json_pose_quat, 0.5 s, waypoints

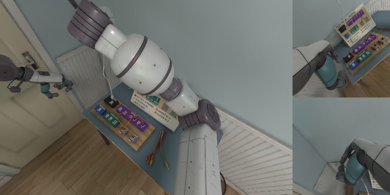R 734 187 650, 39 75 -54, 89 -47 0, 3, tips 26 40 134, 28 70 137, 9 56 78. L 600 385 334, 0 1 -100, -77 64 0, 17, tips 24 -32 134, 25 -85 135, 9 -54 93. Base. Camera 233 -125 910, 60 9 -80, 18 -98 3
{"right": {"position": [0.734, 0.187, 0.650], "rotation": [0.249, -0.751, -0.453, -0.411], "gripper": 0.003, "thumb": [0.026, 0.040, 0.134], "index": [0.028, 0.070, 0.137], "middle": [0.009, 0.056, 0.078]}, "left": {"position": [0.600, 0.385, 0.334], "rotation": [0.000, -0.425, 0.905, 0.003], "gripper": 0.017, "thumb": [0.024, -0.032, 0.134], "index": [0.025, -0.085, 0.135], "middle": [0.009, -0.054, 0.093]}, "base": [0.000, 0.000, 0.000]}

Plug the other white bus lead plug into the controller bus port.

{"right": {"position": [0.762, 0.279, 0.641], "rotation": [0.250, -0.752, -0.448, -0.415], "gripper": 0.000, "thumb": [0.028, 0.060, 0.123], "index": [0.031, 0.051, 0.124], "middle": [0.009, 0.055, 0.078]}, "left": {"position": [0.595, 0.384, 0.330], "rotation": [0.003, -0.424, 0.906, 0.004]}}
